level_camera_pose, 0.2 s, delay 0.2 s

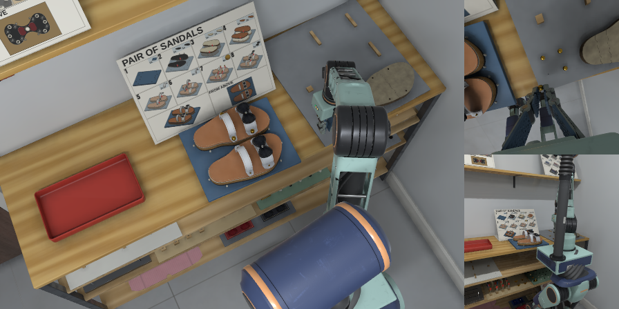R 205 1348 664, 0 100 0, 91 0 41, 12. Base. Camera 1428, -5 92 40, 100 5 0
R551837416500600500591500541012 B500500500

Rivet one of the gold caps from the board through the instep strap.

R542833406500600499591501541007
